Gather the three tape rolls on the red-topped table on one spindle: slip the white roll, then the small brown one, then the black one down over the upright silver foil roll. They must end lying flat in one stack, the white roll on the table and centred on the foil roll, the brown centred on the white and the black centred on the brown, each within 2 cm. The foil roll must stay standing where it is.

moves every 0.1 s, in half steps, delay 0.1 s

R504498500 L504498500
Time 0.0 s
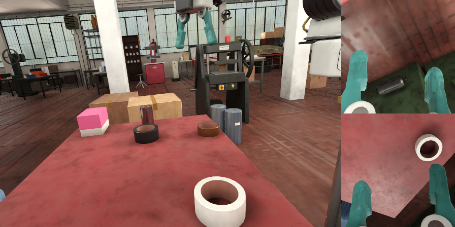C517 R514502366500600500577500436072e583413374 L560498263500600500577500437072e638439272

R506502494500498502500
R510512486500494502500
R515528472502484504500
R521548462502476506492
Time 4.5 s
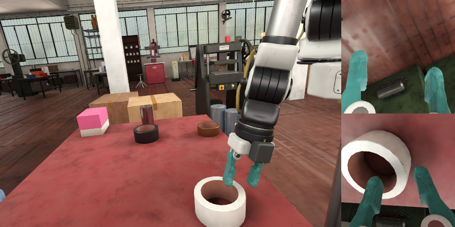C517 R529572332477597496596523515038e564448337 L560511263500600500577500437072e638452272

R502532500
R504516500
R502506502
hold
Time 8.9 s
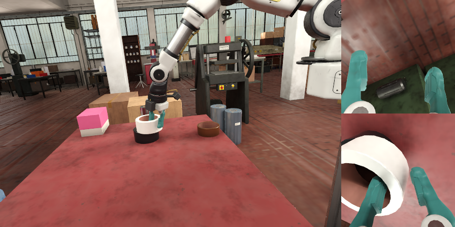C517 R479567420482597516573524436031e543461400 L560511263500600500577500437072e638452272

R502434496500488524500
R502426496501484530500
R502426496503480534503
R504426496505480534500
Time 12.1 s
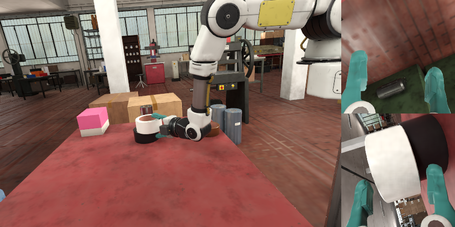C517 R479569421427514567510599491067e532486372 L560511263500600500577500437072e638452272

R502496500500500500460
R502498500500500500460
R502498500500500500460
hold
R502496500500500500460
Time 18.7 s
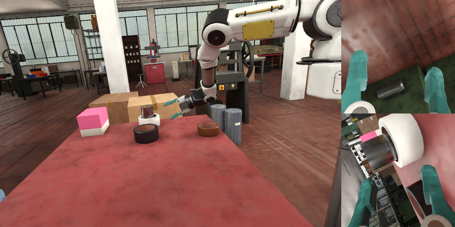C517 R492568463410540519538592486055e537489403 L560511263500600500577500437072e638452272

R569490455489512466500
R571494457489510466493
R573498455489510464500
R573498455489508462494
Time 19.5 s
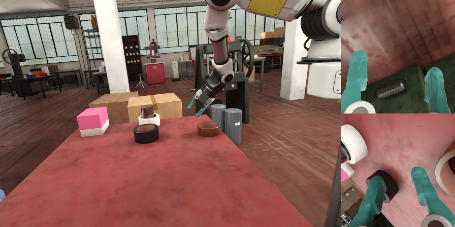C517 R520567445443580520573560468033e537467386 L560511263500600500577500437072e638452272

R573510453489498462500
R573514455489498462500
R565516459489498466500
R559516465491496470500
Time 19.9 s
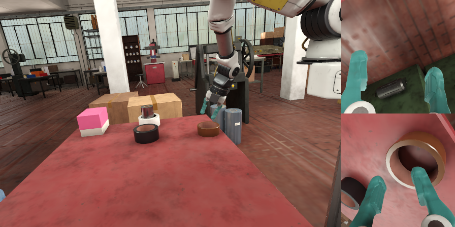C517 R534569436465593514586538465033e538461381 L560511263500600500577500437072e638452272

R544512473492496478500
R534510481494498486500
R518506488496500492500
hold
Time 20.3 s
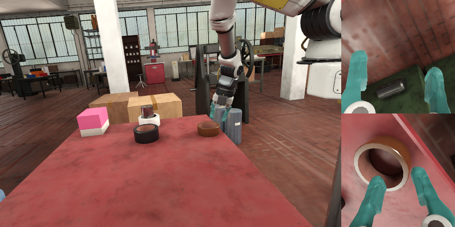C517 R541572431477597509590524465033e538461379 L560511263500600500577500437072e638452272

hold
hold
R502506500
R502516500
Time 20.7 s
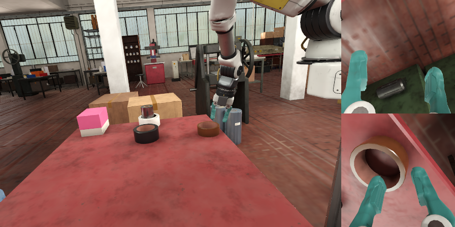C517 R542572431478597508591523465033e538461379 L560511263500600500577500437072e638452272

R502532500
R502542500
R502540500
R502532500
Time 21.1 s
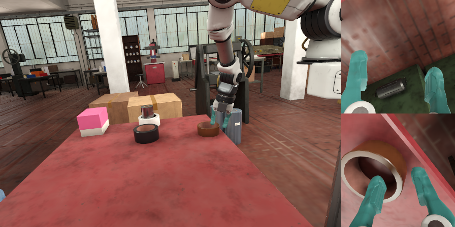C517 R541579431479597508591523465033e536467380 L560511263500600500577500437072e638452272

R502516500
hold
hold
R502498500500500500467
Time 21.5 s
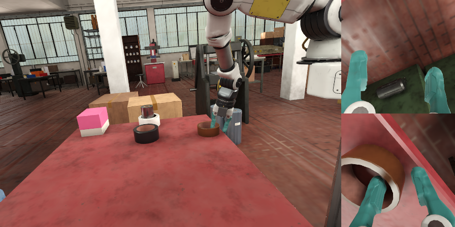C517 R541582431478597508591523465033e535471381 L560511263500600500577500437072e638452272

hold
hold
hold
hold
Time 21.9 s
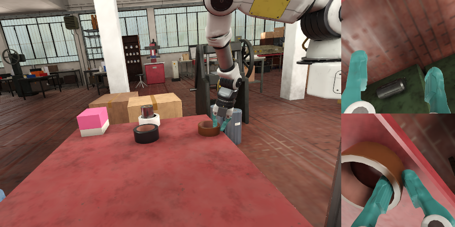C517 R541583431479597508591523465010e535471381 L560511263500600500577500437072e638452272

R504498500
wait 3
R494488500
R482478498
R458466495502504502500
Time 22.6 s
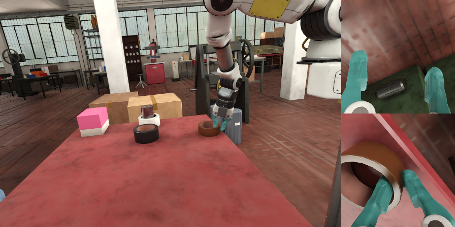C517 R541582431479597508591523465009e535470381 L560511263500600500577500437072e638452272

R436462493500506502500
R414458488500508500500
R402460488500510500500
R394462488500510502500
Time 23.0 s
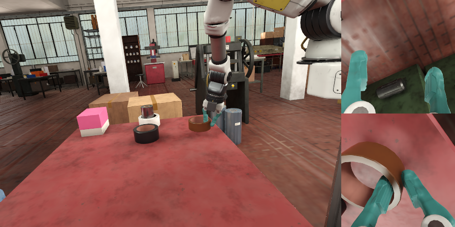C517 R529575429479597509589523461009e538462377 L560511263500600500577500437072e638452272

R392464488500510502500
R390468488500510502500
R390474486500512502500
R392482486500512502500
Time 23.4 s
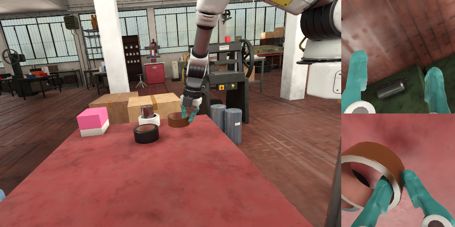C517 R507568426480597510586523455009e539461371 L560511263500600500577500437072e638452272

R396488486500510502500
R412502488500508502500
R434512493502506502500
R462518495500504502500
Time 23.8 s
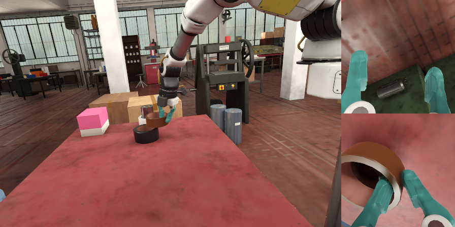C517 R486567424481597512583523449009e535470367 L560511263500600500577500437072e638452272

R484516498500504502516
R498510502
hold
hold
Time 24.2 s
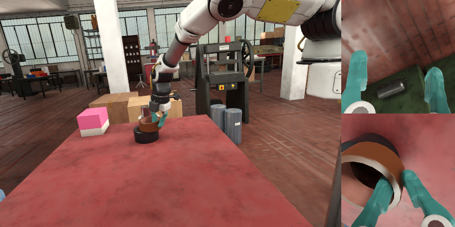C517 R481570423481597513582523448009e534476367 L560511263500600500577500437072e638452272

R504498500
hold
hold
hold
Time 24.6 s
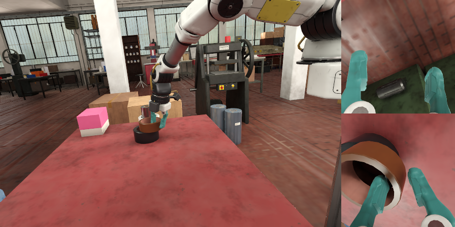C517 R481570423480597513582524447025e534476367 L560511263500600500577500437072e638452272

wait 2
R504484500500498504500
R504466498502498508500
R504442498504496516500
R506424496506494524500
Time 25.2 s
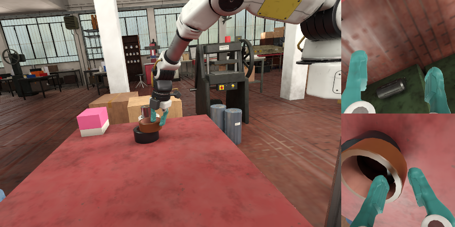C517 R481568423478597513581526448025e534473366 L560511263500600500577500437072e638452272

R510414494507492530500
R514414492509492534505
R520420490511492536500
R528424487513492536513e556426493
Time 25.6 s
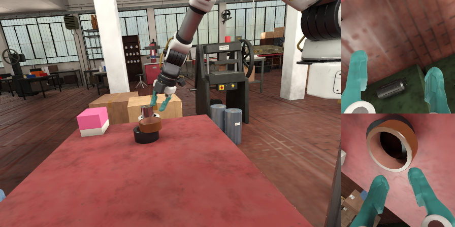C517 R482550422455588517576547455025e542456366 L560511263500600500577500437072e638452272

R542442479515492534500e545456465
R552464473517494536508
R554498473519496536500
R550530479521496536508
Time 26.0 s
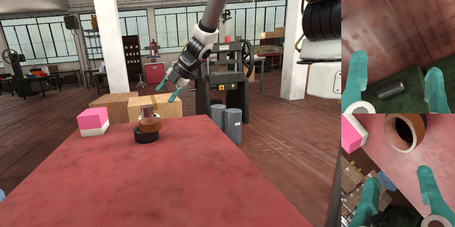C517 R491540417434572522563569464046e551445360 L560511263500600500577500437072e638452272

R538554487521498536500
R528566495523500536500
R514572500523504536500
R504574506523506536500
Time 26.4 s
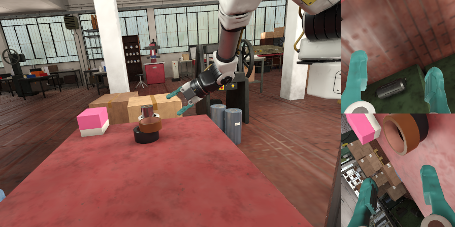C517 R498551414420551531545586476054e545464345 L560511263500600500577500437072e638452272

R490574512523506536500
R478570520523508534500
R468556523519510530500
R462544525515510528500
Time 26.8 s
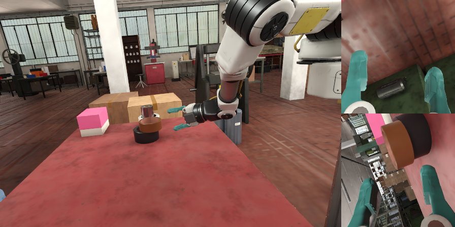C517 R494565417413525542522597489054e540491343 L560511263500600500577500437072e638452272

R466528521512506520500
R474518516506504512500
R486508508502502506500
hold
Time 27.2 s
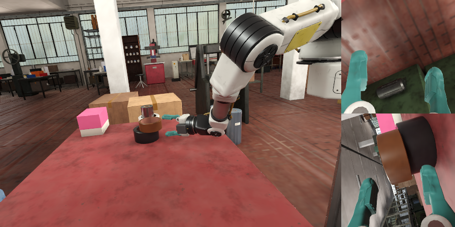C517 R488570421412512547510599495054e539503348 L560511263500600500577500437072e638452272

hold
hold
R490498506
R478498512
R472496515
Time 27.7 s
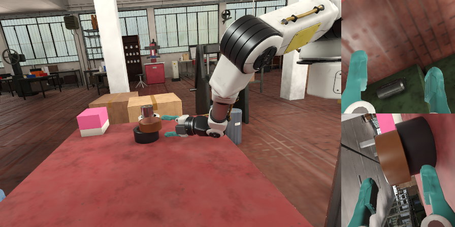C517 R486571422412511547509599495054e538504348 L560511263500600500577500437072e638452272

R474498518
R484496512
hold
hold
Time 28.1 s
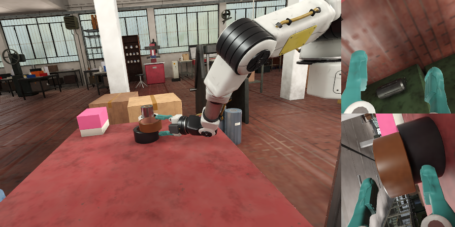C517 R481571425412511547509599495054e537505351 L560511263500600500577500437072e638452272

R504498500500500500460
R502498500500500500460
R502498500500500500460
R502498500
hold
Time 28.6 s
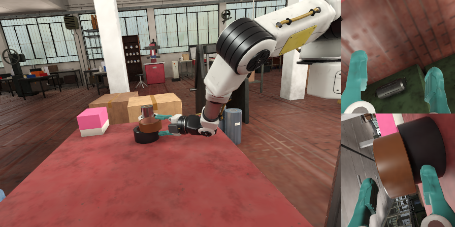C517 R481571425412511547510599495053e537505351 L560511263500600500577500437072e638452272

R502498500500500502464
hold
hold
hold
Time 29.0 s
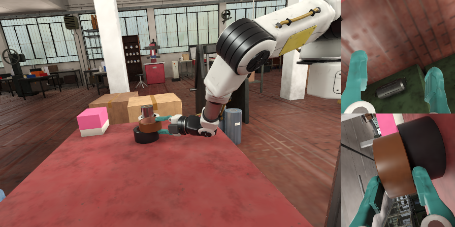C517 R481571425412510547509599495035e537505351 L560511263500600500577500437072e638452272

hold
R502484504
R502468512
R497446530
R491434552500502500500
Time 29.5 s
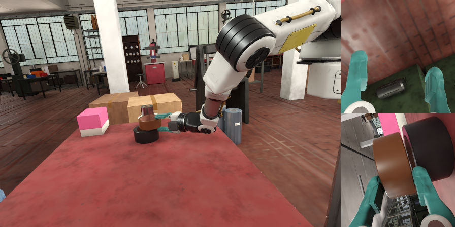C517 R481567426412511547509599495035e537503351 L560511263500600500577500437072e638452272

R487430578
R484438594500504500500
R482452608
R480468610
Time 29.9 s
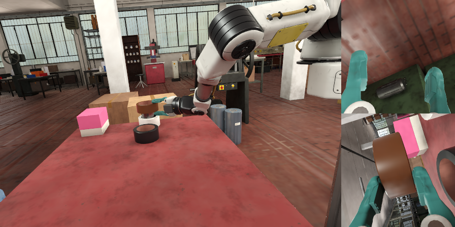C517 R477555442413511548509599495035e534498357 L560511263500600500577500437072e638452272

R482488606502502500500
R484502594
R491508570500502500500
R495506544
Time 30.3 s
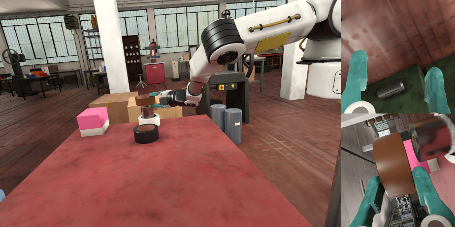C517 R472553463414510549509599495035e532501373 L560511263500600500577500437072e638452272

R500504520
hold
hold
hold
hold
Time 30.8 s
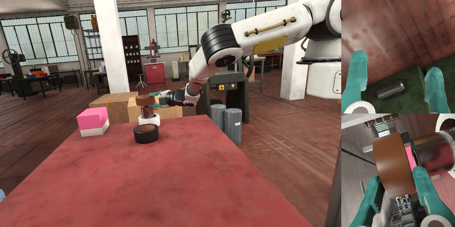C517 R472554467414511550509599495035e532503379 L560511263500600500577500437072e638452272

R502508500
R504518500
R504528500
R506530500
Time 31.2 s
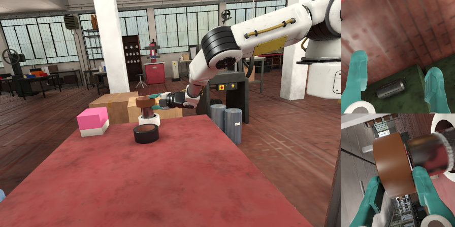C517 R472557467414511550509599495035e533504380 L560511263500600500577500437072e638452272

R504536500498502496500
R504536500496502494500
R504528500494500492500
R504520500494500492515
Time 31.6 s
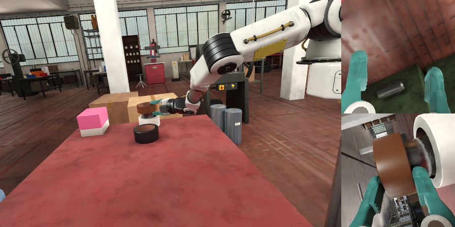C517 R472564467415514550512599493035e534508381 L560511263500600500577500437072e638452272

R504508500498500496507
hold
R502496500500500500500
R502498500
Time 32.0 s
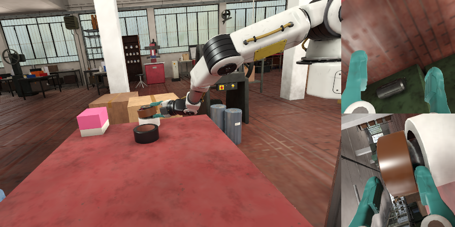C517 R472566467415517550515599492042e534509382 L560511263500600500577500437072e638452272

hold
R504498500
R506498498
R512498494
R516498492
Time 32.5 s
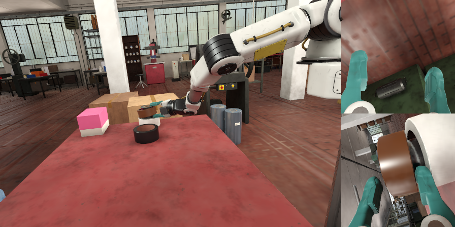C517 R472566466415517550515599492042e534508382 L560511263500600500577500437072e638452272

R520498490
R522496488
R524494486
R518494490
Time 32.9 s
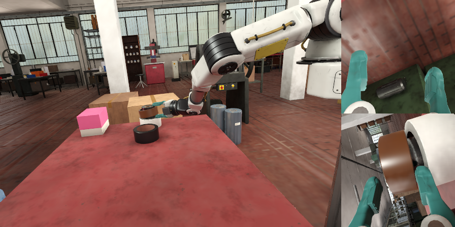C517 R476566464415517550515598491042e534508379 L560511263500600500577500437072e638452272

hold
hold
hold
hold
R504484500496502498500
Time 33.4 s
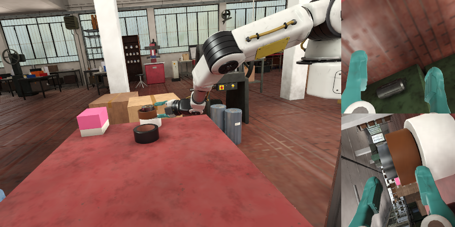C517 R478566463415517550515598491042e533507378 L560511263500600500577500437072e638452272

R504468498492504494500
R504452496488508490500
R504440494482512484500
R504430490478516480500
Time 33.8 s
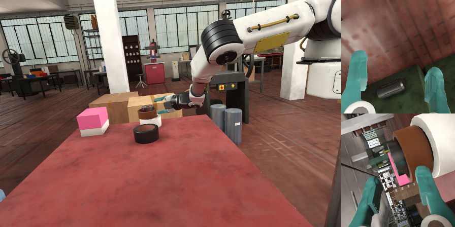C517 R478560463418525552520597485042e532501375 L560511263500600500577500437072e638452272

R502428482474518476503
R503428468472516473503
R501434456471514471503
R497454438471508471503
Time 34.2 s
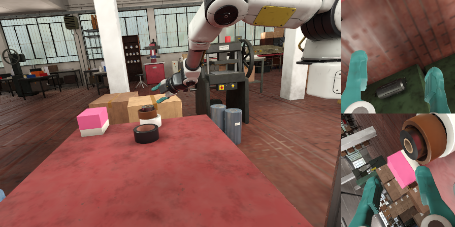C517 R478546458430547554532588466042e533479370 L560511263500600500577500437072e638452272

R491478426468504473496
R489506422466498475500
R489524426464494477500
R491536436464492481500
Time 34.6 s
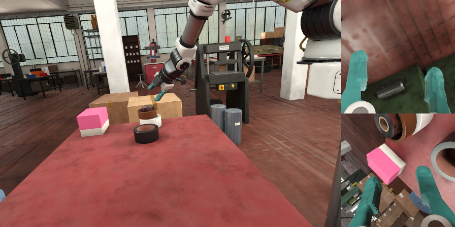C517 R477544443441569543546572447039e541457373 L560511263500600500577500437072e638452272

R495540446464492483500
R497540456468492487500
R495524472474492494500
R496520476476492496500
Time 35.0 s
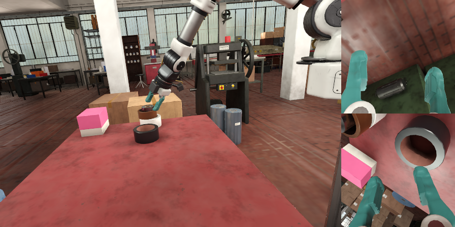C517 R475553433448582523556553436038e549451397 L560511263500600500577500437072e638452272

R498522476474492496500
R499536470468492493500
R499546470464492493500
R498548474462492493500
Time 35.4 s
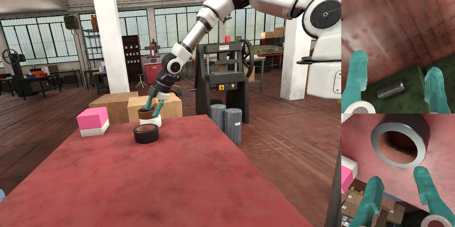C517 R474559428452588506561538431038e558460420 L560511263500600500577500437072e638452272

R500544478466494493500
R500534482474496496500
R502524486484498498500
hold
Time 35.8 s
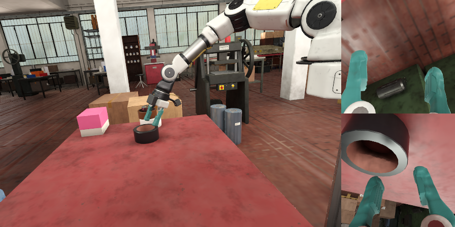C517 R474568424456589486565521427038e562477431 L560511263500600500577500437072e638452272

hold
hold
R502506502
R502518502
